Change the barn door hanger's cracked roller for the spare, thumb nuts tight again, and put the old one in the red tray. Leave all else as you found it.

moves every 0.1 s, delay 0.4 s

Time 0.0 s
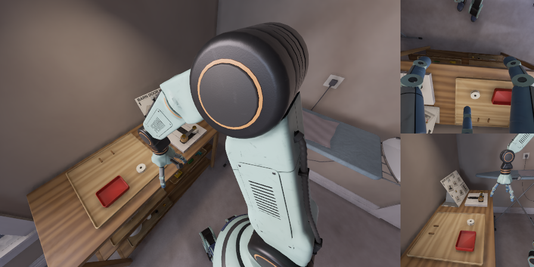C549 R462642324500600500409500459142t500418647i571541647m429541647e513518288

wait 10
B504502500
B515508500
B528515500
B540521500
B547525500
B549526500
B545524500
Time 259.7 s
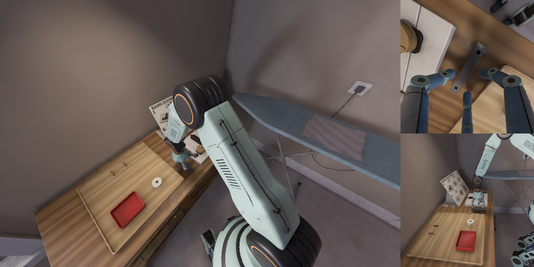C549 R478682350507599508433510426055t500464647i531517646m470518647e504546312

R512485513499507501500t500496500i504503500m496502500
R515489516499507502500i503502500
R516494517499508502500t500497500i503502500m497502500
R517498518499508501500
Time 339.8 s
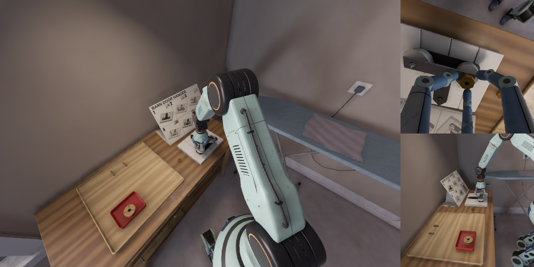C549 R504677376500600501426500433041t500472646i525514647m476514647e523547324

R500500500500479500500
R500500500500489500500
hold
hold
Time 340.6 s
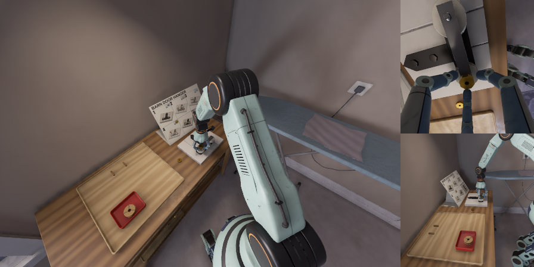C549 R504677376500600500508500400041t500472646i525514647m476514647e523548324

Rt500505500i495497500m505497500
Ri495497500m505497500
Rt500502499i497498498m503498498
Rt500507497i491495495m509494495
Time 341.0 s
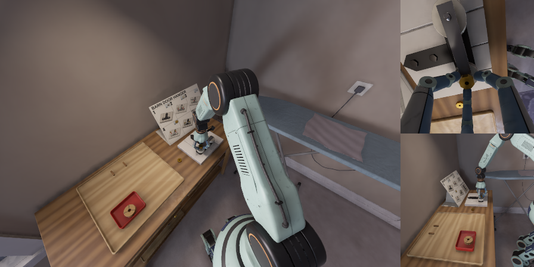C549 R504677376500600500508500400030t500477646i520511647m480512647e523548324

Rt500512494i485491491m515491491
Rt500513494i483491491m517490491
Ri484491491
hold
Ri485490492
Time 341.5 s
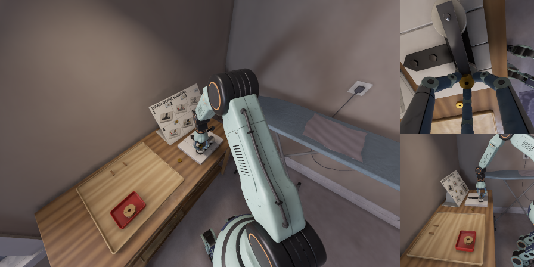C549 R504677376500600500508500400024t500479647i517510646m483510647e523548324

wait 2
R500499500500509500500
R500499500500519500500
R500499500500529500500
R500500500500538500500
R500500500500547500500t500508497i489494495m509492495
R501499500500553500500t500509496i488494494m510491494
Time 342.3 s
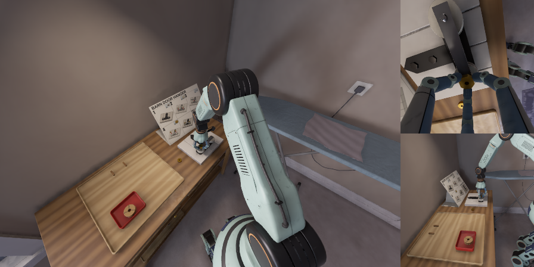C549 R504677376500600500499500400023t500480646i517509646m484510646e523548324

R501499500500555500500t500510495i487493493m512490493
R500500500500556500500t500512495i485491492m514489492
R500500500500556500500m515488491
R501499500500556500500t500512495
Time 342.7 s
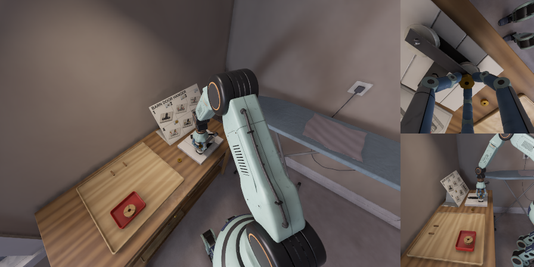C549 R504678376500600500442500419023t500480646i517509646m484510646e523548324

R501500500500556500500
R501500500500556500500
R501499500500555500500
R501500499500556500500
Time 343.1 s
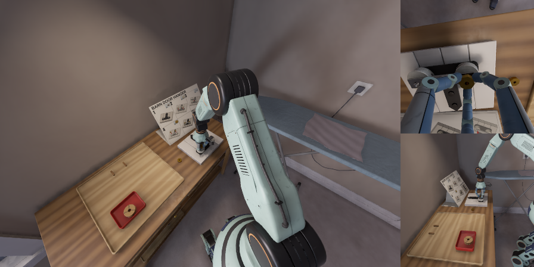C549 R504678376500600500401500488023t500480646i516510646m483510646e523548324

R501500499500556500500
R501500499500556500500
R501500499500556500500
R501499499500556501500
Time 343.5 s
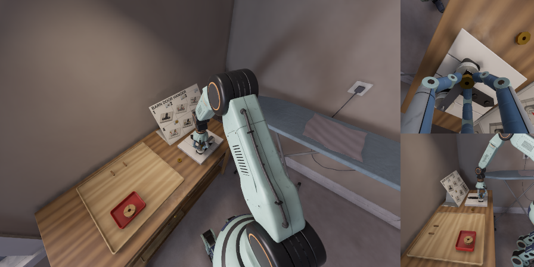C549 R504678376500600500425500566023t500480646i517510646m483510646e523548324

R501499499500556501500
R501500499500556500500
R500500499500556500500
R500499499500556500500
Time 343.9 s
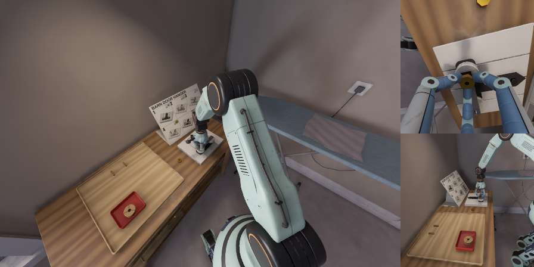C549 R504678376501600500499500600023t500480646i517510646m483510646e523548324

R500500499500556500500
R500500499500556500500
R500500499500557500500
R500500499500555500500
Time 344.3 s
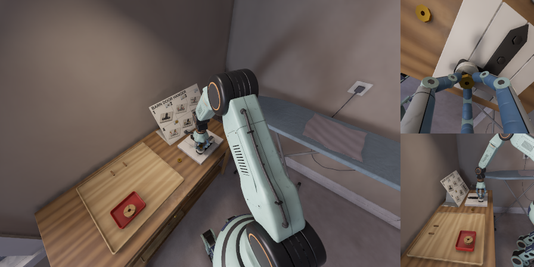C549 R504678376500600500573500568023t500480646i517510646m484510646e523548324

R500500499500548500500
R500500500500540500500
R500500500500530500500m513488492
R500500500500521500500
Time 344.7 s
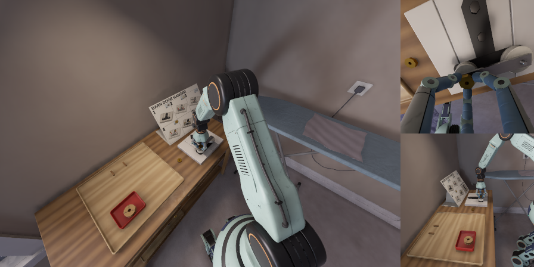C549 R504678376500600500600500490023t500480646i517509646m484510646e523548324

R500500500500511500500
hold
hold
Rt500510496i489493494m510491494
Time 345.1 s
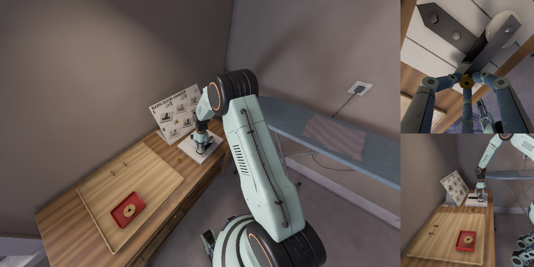C549 R504678376500600500580500440023t500480646i517509646m484510646e523548325

Rt500503498i496498498m504497498
Rt500499500i501501500m499501500
Rt500497500i503502500m497502500
Rt500495500i504502500m496502500
Rt500493500i507504500m493503500
Rt500495500i505503500m495503500
Rm497502500
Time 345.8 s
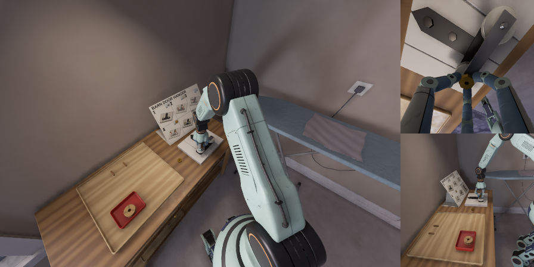C549 R504678376500600500577500436026t500478646i518510647m482511647e523548325

hold
hold
R500500500500492500500
R500500500500481500500
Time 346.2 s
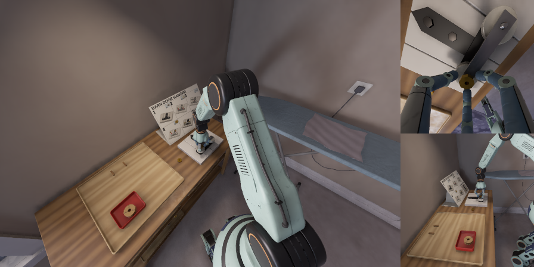C549 R504678376500600500577500436040t500472646i524514646m476514646e523548325

R500500500500470500500
R500500500500462500500
R500500500500454500500
R500500500500447500500
R500500500500445500500
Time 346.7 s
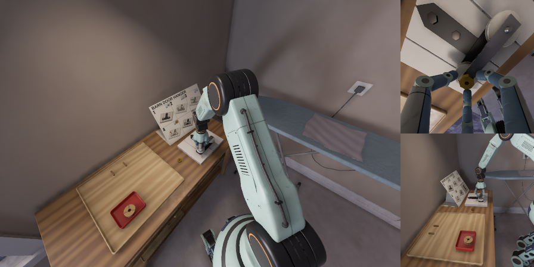C549 R504678376500600500585500447040t500472646i524514646m476514646e523548325

R500500500500444500500
R500500500500444500500
R500500500500444500500
R500500500500444500500
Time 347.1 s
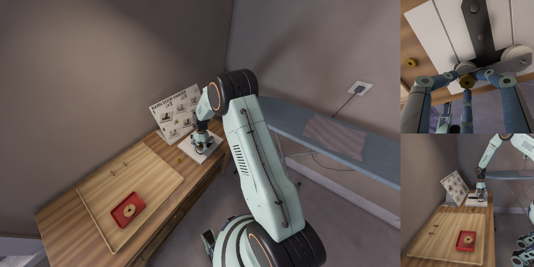C549 R504678376500600500599500511040t500472646i524514646m476514646e523548324

R500499500500444500500
R500499500500444500500
R500500500500443499500
R500500500500444499500
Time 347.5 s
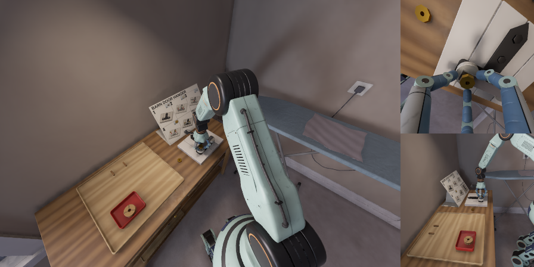C549 R504678376500600500559500581040t500472646i524514646m476514646e523548324

R500500500499445500500
R500500500499445500500
R500501500500444500500
R500500500500444500500
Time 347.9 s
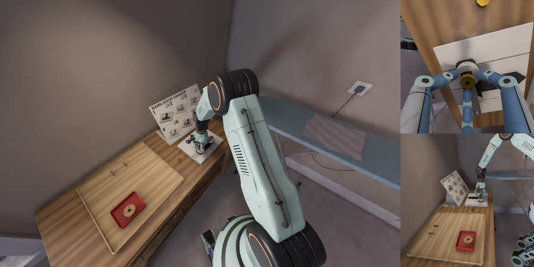C549 R504678376500600501478499598040t500472646i524514646m476514646e523548324

R500500500500444500500
R500500500500443500500
R500500500500444500500
R500500500500444500500
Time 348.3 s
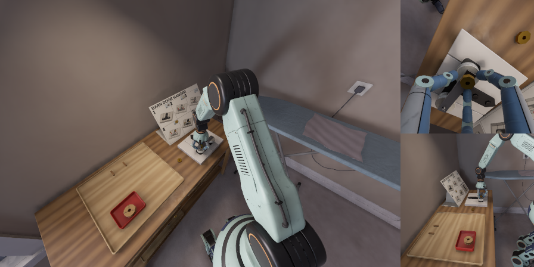C549 R504678376500600500413500550040t500472646i524514646m476514646e523548324

R500500500500445500500
R500500500500445500500
R500500500500445500500
R500500500501452500500
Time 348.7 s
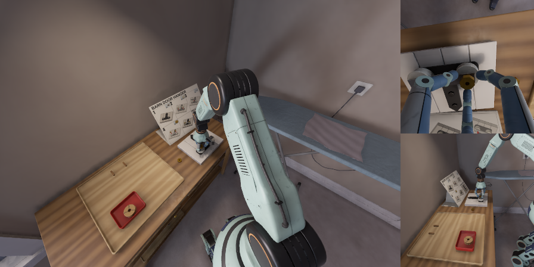C549 R504678376500600500405500468040t500472646i524514646m476514646e523548324

R500500500501460500500
R500500500500470500500
R500500500500479500500
R500500500500489500500
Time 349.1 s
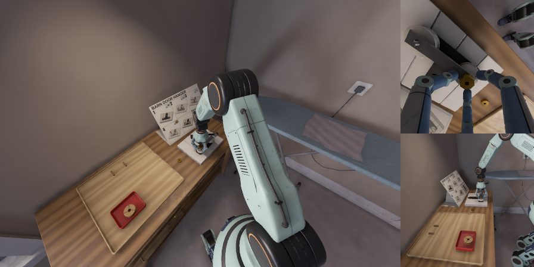C549 R504678376500600500459500409040t500472646i524514646m476514646e523548325

hold
hold
R500500500500500500500t500505500i496498500m504497500
hold
